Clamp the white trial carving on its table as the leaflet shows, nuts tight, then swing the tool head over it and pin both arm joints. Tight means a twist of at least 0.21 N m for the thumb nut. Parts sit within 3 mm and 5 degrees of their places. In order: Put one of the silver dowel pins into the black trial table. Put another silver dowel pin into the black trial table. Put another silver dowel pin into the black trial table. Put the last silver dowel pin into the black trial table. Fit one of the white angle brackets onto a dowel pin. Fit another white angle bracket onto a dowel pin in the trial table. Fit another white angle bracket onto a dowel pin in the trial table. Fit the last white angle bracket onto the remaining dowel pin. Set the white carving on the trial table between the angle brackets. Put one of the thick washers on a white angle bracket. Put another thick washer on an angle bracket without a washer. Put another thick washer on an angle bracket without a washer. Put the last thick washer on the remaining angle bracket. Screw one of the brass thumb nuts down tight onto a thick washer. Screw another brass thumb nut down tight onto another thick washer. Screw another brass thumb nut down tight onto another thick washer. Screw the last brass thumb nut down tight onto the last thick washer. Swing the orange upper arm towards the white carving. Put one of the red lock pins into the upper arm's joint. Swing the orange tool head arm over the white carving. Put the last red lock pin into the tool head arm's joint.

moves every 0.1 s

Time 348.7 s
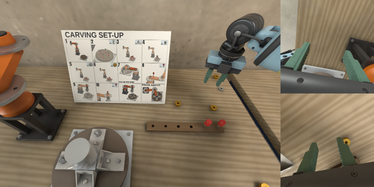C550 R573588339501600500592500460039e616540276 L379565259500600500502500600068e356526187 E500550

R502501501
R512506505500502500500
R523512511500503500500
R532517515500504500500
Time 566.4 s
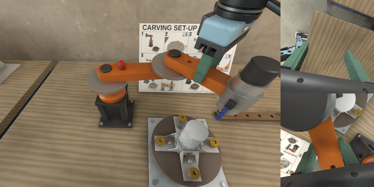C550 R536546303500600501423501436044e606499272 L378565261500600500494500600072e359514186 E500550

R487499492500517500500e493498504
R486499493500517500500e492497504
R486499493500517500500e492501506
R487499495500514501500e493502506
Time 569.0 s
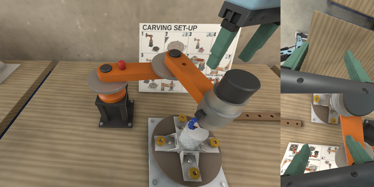C550 R546535301500600500405500470073e611499268 L378565261500600500494500600072e359514186 E500550

R551512506500501500500e534518477
R550514506e531520478
R550515505500501499500e528521478
R550516505e525521478
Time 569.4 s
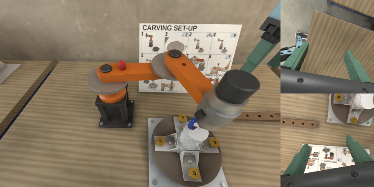C550 R569541303500600500404500471073e625507258 L378565261500600500494500600072e359514186 E500550

R550517506500501500500e523521477
R550516506500501500500
R550515505500501500500
R550515506
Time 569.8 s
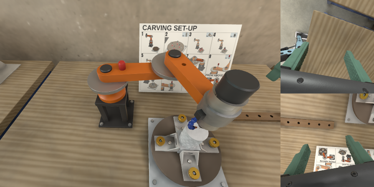C550 R591548306499600500404499473073e634517248 L378565261500600500494500600072e359514186 E500550

R550515506500501499500
R550516505500502499500
R550516506
R550517506
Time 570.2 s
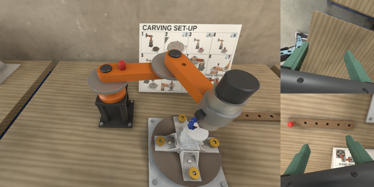C550 R613555308499600500403499474073e639524240 L378565261500600500494500600072e359514186 E500550

R549517506500501499500e505507487
R548520505
R545524505501501500500
R542531505
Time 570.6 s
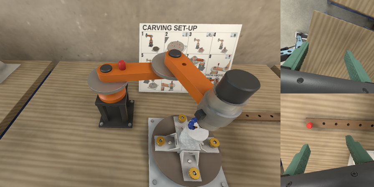C550 R634565311499600500403499476073e641528236 L378565261500600500494500600072e359514186 E500550

R538535505
R530541504500501499500
R522545503
R513542502
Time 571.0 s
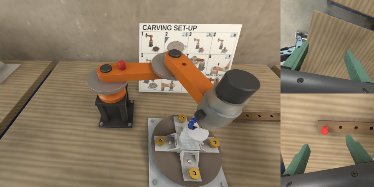C550 R646584312500600500403500476073e641532235 L378565261500600500494500600072e359514186 E500550

R506534501
R501519500
R500506500
hold
hold
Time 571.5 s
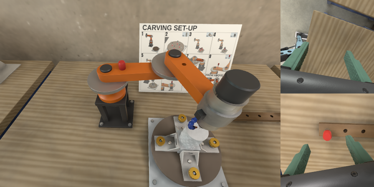C550 R647591312500600500403500476073e641534235 L378565261500600500494500600072e359514186 E500550

R500510498501499500464
R500521495
R500524496500499500500
R500519499
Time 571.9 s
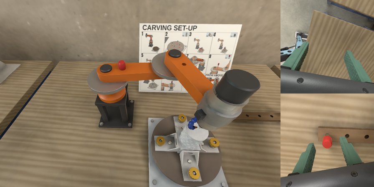C550 R647598311500600501403500475043e642536234 L378565261500600500494500600072e359514186 E500550

R499511500
hold
hold
hold
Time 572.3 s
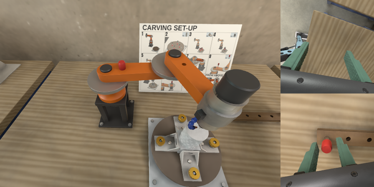C550 R647601311500600501403500475037e642536234 L378565261500600500494500600072e359514186 E500550

R500500500500500500464
hold
hold
hold
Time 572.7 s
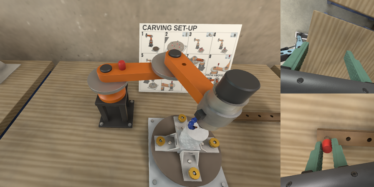C550 R647601311500600501403500475019e642536234 L378565261500600500494500600072e359514186 E500550

R500498500
R500487500e501495499
R500474501e501493498
R496461500e500493498
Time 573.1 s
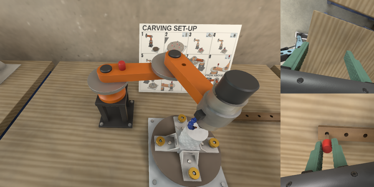C550 R647593311500600501403500475019e642535234 L378565261500600500494500600072e359514186 E500550

R492453500e499492499
R485450500e498489502
R478451501500499500500
R471456500
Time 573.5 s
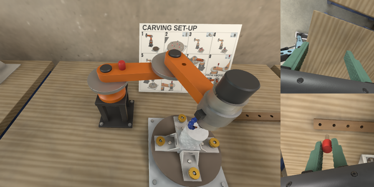C550 R639571311500600502403501474019e642530234 L378565261500600500494500600072e359514186 E500550

R465461500
R459466500
R455471500499499500500
R452476500e494487512
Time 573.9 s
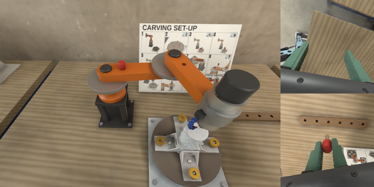C550 R620557311501600501404501473019e640526238 L378565261500600500494500600072e359514186 E500550

R450479499500499501500e493485513
R449481499500499501500
R450482500
R450482500500499500500
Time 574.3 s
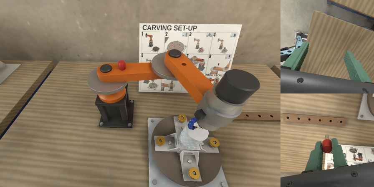C550 R598549310501600501404501472019e636520246 L378565261500600500494500600072e359514186 E500550

R449481500500498500500
R449481499e482479522
R449482499500499501500e480478521
R450482500500499501500e477479522
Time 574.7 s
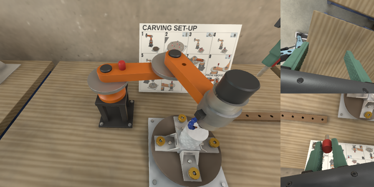C550 R576540310501600501405501470019e628511255 L378565261500600500494500600072e359514186 E500550

R450481500e474479523
R449481500500499500500e471479523
R449482499e469480522
R450482499500499501500e467480520
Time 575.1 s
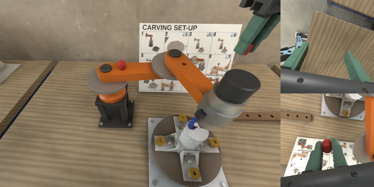C550 R553532309501600501405501469019e615502266 L378565261500600500494500600072e359514186 E500550

R450482500500498501500e465480518
R449485499
R449489499500499500500
R457497500
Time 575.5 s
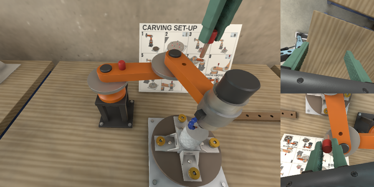C550 R531526309501600501406501467019e599494274 L378565261500600500494500600072e359514186 E500550

R468505500
R484506500
R496502500
hold
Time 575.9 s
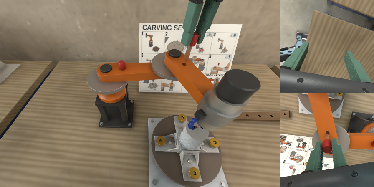C550 R525528309500600501406501467019e592493277 L378565261500600500494500600072e359514186 E500550

hold
R500505499500499500500
R499510499
R500511499499500500500
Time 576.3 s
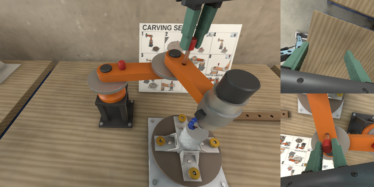C550 R525531309500600501406501466019e593494277 L378565261500600500494500600072e359514186 E500550

R500511500
R500514500
R500517500
R500517500e505504500
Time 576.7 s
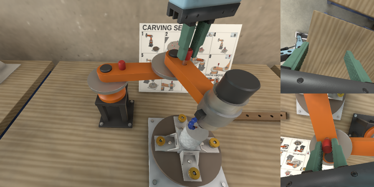C550 R525537309500600500406500467019e594497278 L378565261500600500494500600072e359514186 E500550

R500516500
R500510500
hold
hold
R500501500500500500540
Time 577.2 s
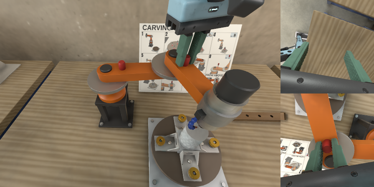C550 R525541309500600500406500467019e595498278 L378565261500600500494500600072e359514186 E500550

R500501500500500500540
R500500500500500500540
R500499500500500500532
hold
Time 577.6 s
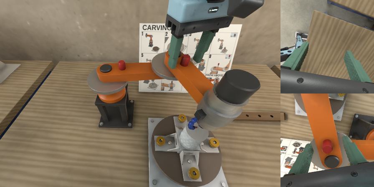C550 R525541309500600500406500467067e595498278 L378565261500600500494500600072e359514186 E500550

hold
R500494500
R500483500
R508476498
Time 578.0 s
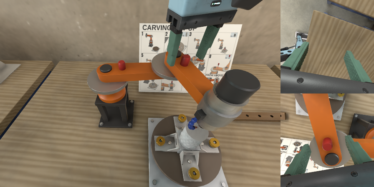C550 R525537309500600500406500467070e594496278 L378565261500600500494500600072e359514186 E500550

R522475494
R536480490
R545488488
R549495487e538506475
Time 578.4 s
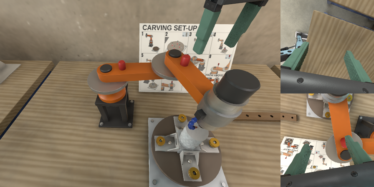C550 R539529305500600500406500467070e605496271 L378565261500600500494500600072e359514186 E500550

R550499486
R549500483
R547500479
R543500474
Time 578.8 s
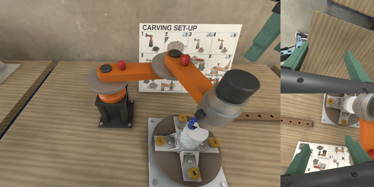C550 R560529297500600501406500467070e621502259 L378565261500600500494500600072e359514186 E500550

R539500467
R531504467
R522510473
R513510483e512515487
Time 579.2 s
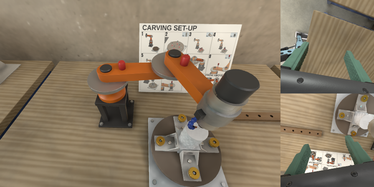C550 R574531284500600501406500467070e633510246 L378565261500600500494500600072e359514186 E500550

R505505493
hold
hold
hold
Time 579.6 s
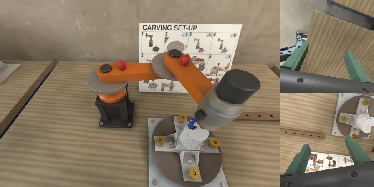C550 R576532282500600500406500467070e634512245 L378565261500600500494500600072e359514186 E500550

hold
hold
R500500500
hold
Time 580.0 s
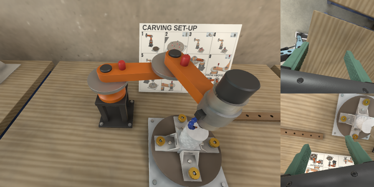C550 R576532282500600500406500467070e634512245 L378565261500600500494500600072e359514186 E500550

hold
hold
hold
hold
